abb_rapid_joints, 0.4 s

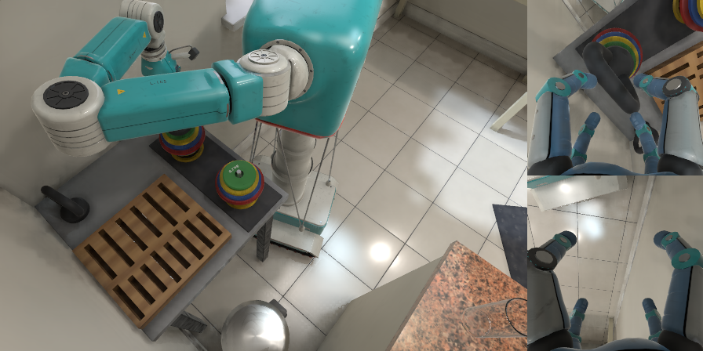R joints -15 53 -42 119 25 -70 106, 151 -333 668, 0 0 -100, 53 -85 0, 109, tips 0 -61 123, 61 0 123, 0 62 124, -61 0 123. L joints 85 66 -77 132 -85 82 -106, 332 206 1020, 0 0 -100, -99 17 0, 58, tips 0 36 123, 35 0 123, 0 -36 123, -36 0 124. Torso joints 488. Base. Camera -93 686 1670, 14 -45 -88, -94 -33 2
T_ROB_R: MoveAbsJ [-15.3,52.7,-42.4,119.1,24.7,-69.6,105.6], vmax, fine, tool0;
T_ROB_R: g_MoveTo 109.3;
T_ROB_R: Set_thumb [0.0,-61.1,123.3];
T_ROB_R: Set_index [61.2,0.0,123.3];
T_ROB_R: Set_middle [0.0,61.6,123.6];
T_ROB_R: Set_ring [-61.3,0.0,123.2];
T_ROB_L: MoveAbsJ [85.3,65.8,-77.3,132.3,-85.1,81.7,-105.8], vmax, fine, tool0;
T_ROB_L: g_MoveTo 58.4;
T_ROB_L: Set_thumb [0.0,36.0,122.6];
T_ROB_L: Set_index [35.4,0.0,122.9];
T_ROB_L: Set_middle [0.0,-35.8,123.3];
T_ROB_L: Set_ring [-35.8,0.0,123.6];
Set_torso [488.3];
Set_base [0.0,0.0,0.0];

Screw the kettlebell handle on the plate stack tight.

T_ROB_R: MoveAbsJ [-15.3,52.7,-42.4,119.2,24.7,-69.7,105.7], vmax, fine, tool0;
T_ROB_R: g_MoveTo 109.1;
T_ROB_R: Set_thumb [0.0,-61.0,123.4];
T_ROB_R: Set_index [61.0,0.0,123.3];
T_ROB_R: Set_middle [0.0,61.4,123.6];
T_ROB_R: Set_ring [-61.5,0.0,122.8];
T_ROB_L: MoveAbsJ [86.6,66.0,-78.8,132.2,-84.7,80.8,-57.2], vmax, fine, tool0;
T_ROB_L: Set_index [35.3,0.0,122.8];
T_ROB_L: Set_middle [0.0,-35.9,123.3];
T_ROB_L: Set_ring [-35.7,0.0,123.6];
